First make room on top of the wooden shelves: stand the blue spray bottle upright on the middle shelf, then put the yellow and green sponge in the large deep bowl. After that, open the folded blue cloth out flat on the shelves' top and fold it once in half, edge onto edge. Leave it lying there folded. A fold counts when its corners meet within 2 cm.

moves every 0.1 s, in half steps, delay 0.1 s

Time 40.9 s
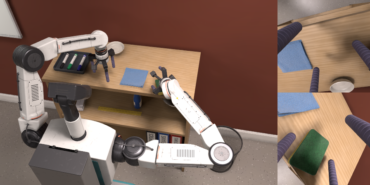C548 R514822557484556581489417555115e570802420 L435817567500600500403500523116e368722501

R496520501500500500491
R498512498
R500506498500500500470
R499504496
R498506492500500500473
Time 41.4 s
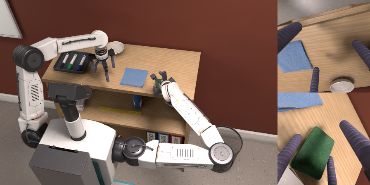C548 R514827557484556581489417555084e570803420 L435817567500600500403500523116e368722501

R498508492
R499506494502500500484
R499504494
hold
R497494496
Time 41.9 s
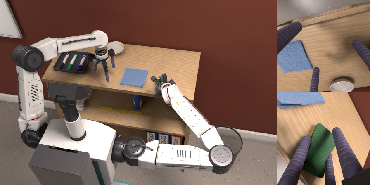C548 R514828556484555582489417554053e570803418 L435817567500600500403500523116e368722501

R497482495
R496466491
R496458491
R496464491
R497472495
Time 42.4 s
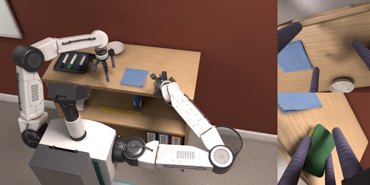C548 R514822554484555582490417554053e570803417 L435817567500600500403500523116e368722501

R497484496
R498494498
hold
hold
R502498489500496500500
R505498476500490500500
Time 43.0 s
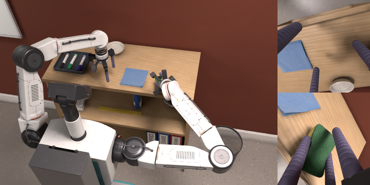C548 R514819553484556582489417554053e570802417 L435817567500600500403500523116e368722501

R512498459500484500500
R517496443500478500500
R519496437500474500500
R519498435500472500500e475508432 Le503504504
R519498435500470500500
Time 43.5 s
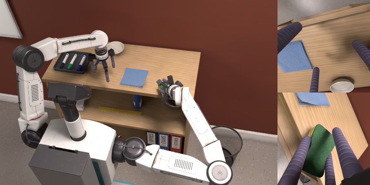C548 R519819540469555577479417551053e566806401 L435817567500600500403500523116e368722501

R520498432500470500500
R522498430498470500500e478530456
R522506430498472500500e479526468
R520518432496474501500e481516467
R517540445489484498500e484502475
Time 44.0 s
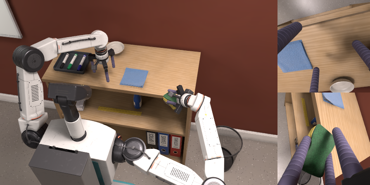C548 R526820521450555566466417544053e559811386 L435816567500600500403500523116e368722501

R514560462484496493500e488496484
R508580480479508490500e494486489 Le505498503
R504602491475516489500e500486498
R505606497475520489500e505482505
R506606499477522487500e508476511
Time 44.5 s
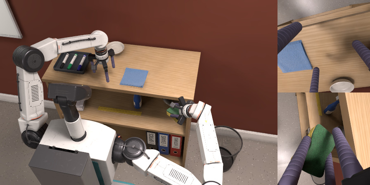C548 R529842515456569557463428559053e556810380 L435816567500600500403500523116e368722501

R505608497477524487500e513478522
R505604497477524487500
R505604497475524487500
R505604497475524487500
R507604496477522487500
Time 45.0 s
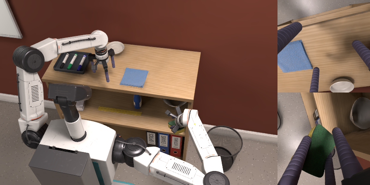C548 R531873514477585547472448581053e560805387 L435817567500600500403500523116e368723501

R506600499479522486500
R504586509485524489500
R503568522492524489500
R500544541502524491500
R498524560515524493500
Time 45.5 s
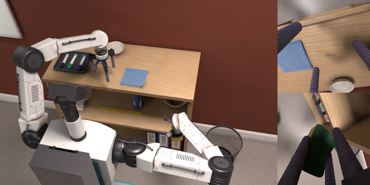C548 R533897518495593537486462592053e567806405 L435817567500600500403500523116e368723501

R496508570523522493500
R496496578527522492500
R497492580529522494500
R497492582529522494500
R497492580529522494500
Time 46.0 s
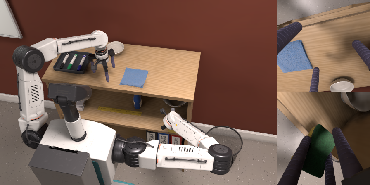C548 R532899539510582557503443582053e570810422 L435817567500600500403500523116e368723501

R497490580529522494500e499528574
R499490580529522494500
R497490580531522493500
R499488580531524493500
R499490580529524494500
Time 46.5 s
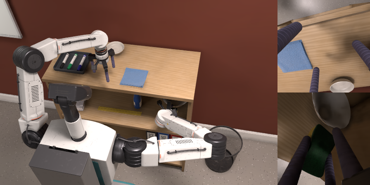C548 R531898561527563573515423562053e570816442 L435817567500600500403500523116e368723501

R502490579527520494500
R509492580525518493500e473538573
R519496582517514494500e472534563
R527502580510510498500
R532510573
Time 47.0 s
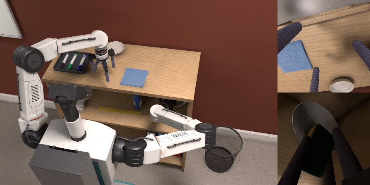C548 R533898584541546579520411541053e563826463 L435817567500600500403500523116e368723500

R534520562498502502500
R528532547493500504500
R522542534491500504500
R516544525489500506500
R510536518489500506500
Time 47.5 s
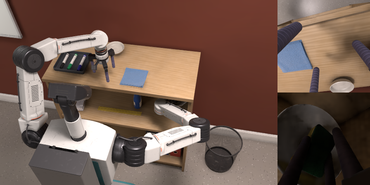C548 R540907598541551576524414545053e557829474 L435817567500600500403500523116e368723500

R506526511493500504500e488514513
R504516507496500503500
R502508502
hold
hold
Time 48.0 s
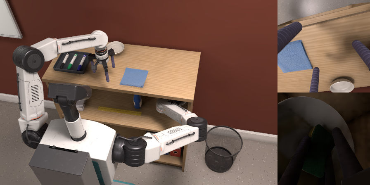C548 R542913601539556573527417549053e555831477 L435817567500600500403500523116e368723500

hold
R498498498
R498504498
R498508498
R498508498
R498508498
R500508498
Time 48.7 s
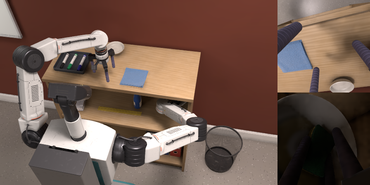C548 R542915601539556573526417549053e554832477 L435817567500600500403500523116e368723500

R500498500
R500496500
hold
hold
hold
hold
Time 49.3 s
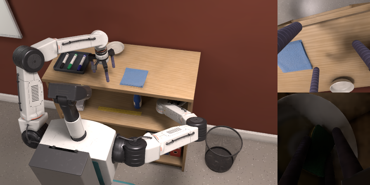C548 R542915601539556573527417549053e554832477 L435817567500600500403500523116e368723501

R500498498500500500504
hold
R500496498500500498516
R500494498
R498492498500500500513
R498492498
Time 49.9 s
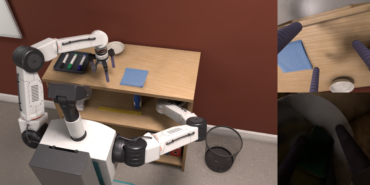C548 R542915601540556573526417550070e554832477 L435817567500600500403500523116e368723500

R500492498500500500513
R498492498
R498492498502500500505
hold
R500494498
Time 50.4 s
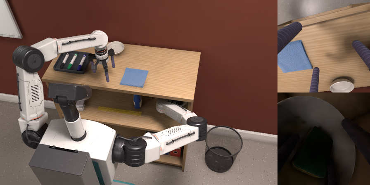C548 R542913601539556573527417549100e555831477 L435817567500600500403500523116e368723500

R497486495
R494476489
R490460482
R484444475500500498497
R478440466498500500500
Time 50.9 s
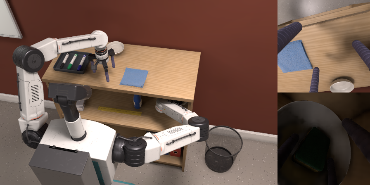C548 R541908599539556573527417549100e557828475 L435817567500600500403500523116e368723500

R474444454496500501490
R465456440496498501500e521482463
R456470426495496503493
R452480416491494504500
R451482412489494504496
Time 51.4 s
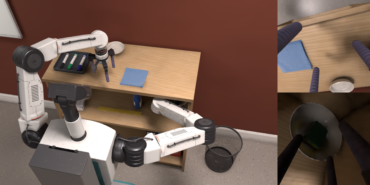C548 R533896584537559572527419553083e563821465 L435817567500600500403500523116e368723501

R458486409487492505500
R470490408483488506500
R480492406477484507500e519484424
R490492404475480507496e516480413
R493494401473478506500
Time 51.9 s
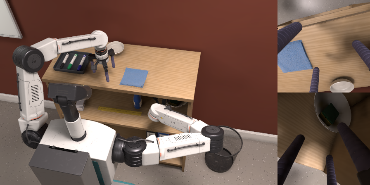C548 R523893559527571565524429567079e569815449 L435817567500600500403500523116e368723501

R495494401471478506500
R495494401471478508500
R495492401471478508500
R496492403473480506500
R495494409475480507497
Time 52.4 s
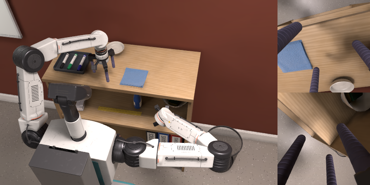C548 R523891531510587548511451586075e571809423 L435817567500600500403500523116e368723501

R495496429479484507500
R498496453484490503500
R499496474490494502500
hold
hold
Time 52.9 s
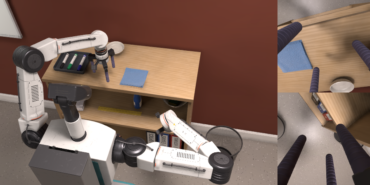C548 R522890515501594534502466594072e568807410 L435817567500600500403500523116e368723501

hold
hold
L498496498
R498488498e501488504 L498488498e503492504
R498476498e501476504 L498476498e503480504
R498464498e501466504 L498466498e503468504
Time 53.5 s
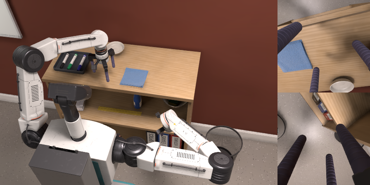C548 R522889515501594534502466594072e568806410 L435816567500600500403500523116e368722501

R500454500e500460502 L498456498e503462504
R500446500e500458500 L498446498e502458500
R498448498e500458500 L498448498e502460500
R498456498e500460502 L498456498e503462504
R498460498e501460504 L498460498e503462504
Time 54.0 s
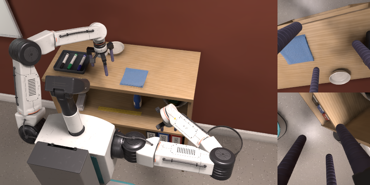C548 R522877515501594534502466594072e568795409 L435803567500600500403500523116e368711500

R498460500e501460504 L498462498e503462504
R498460498e501460504 L498462498e503462504
R500458500e500460502 L498460498e503462504
R500460498e500460502 L498458498e503462504
R498458498e500460502 L498458498e503462504
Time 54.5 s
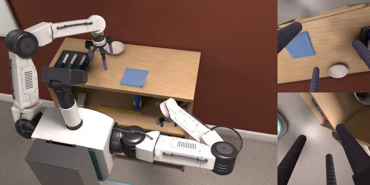C548 R522866515501594534502466594072e568784409 L435792567500600500403500523116e368700500

R498456498e500460502 L497458496e503462504
R498458500e501462504 L497460496e503462504
R498460498e501462504 L498458498e503462504
R498460498e501460504 L498460498e503462505
R498468498e501460506 L498468498e504464507
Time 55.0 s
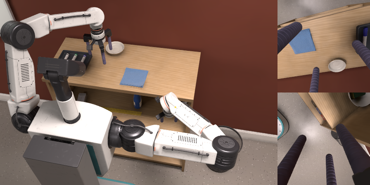C548 R522855515501594534502466594072e568773409 L435781567500600500403500523116e368688500

R498480500e501470506 L496482499e504474507
hold
R498496498 L498498498
L498496498
hold
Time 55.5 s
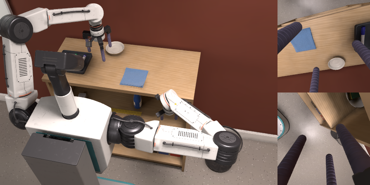C548 R522851515501594534502466594072e569767410 L435777567500600500403500523116e368683501

hold
R494486501498500500500 L496498499500504500500
R491472504496498499500 L494500501500510500497
R485454505492498500500 L490504502500516500500
R479436508486498501500 L486506501500524500494
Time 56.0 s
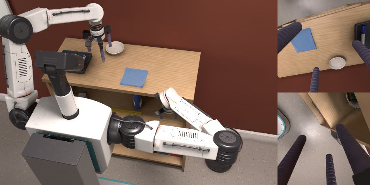C548 R522848515501595533501467595072e569767411 L435777567500600500404500526116e367683501

R472420512484496499500 L484506503500530500500
R467414517482496500497 L484506503500534498490
R462424524482496500500 L482508504500534500500
R456438536484496499500 L482508504500534500488
R447460550488498501500 L484508503500536500500
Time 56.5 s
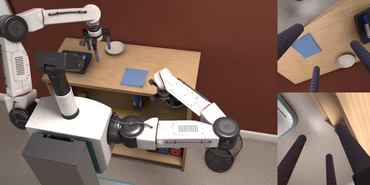C548 R514828519500598518498482598071e571764428 L431779568500600500415500553106e361685506

R439478560492500500500e489492621 L484508503500536500496
R434490567494500499500e479496623 L482508504500536500500
R433498571494500499500 L482508504502534500497
R431498572494500499500 L482508504500534500500e472520524
R431498572496502501500 L484508503500536500497
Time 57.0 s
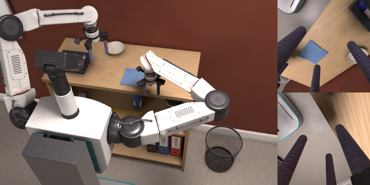C548 R498822537500600509497491600069e566761461 L427782570499600500438499579097e354688510

R432500574496502501500 L484508503500536498500
R433500571496500501500 L484508501500534500497
R433500571496500501500 L482508504500534500500
R435500571496500501500 L484508503500534500497
R442500563498500500500e439506570 L484508503500536500500
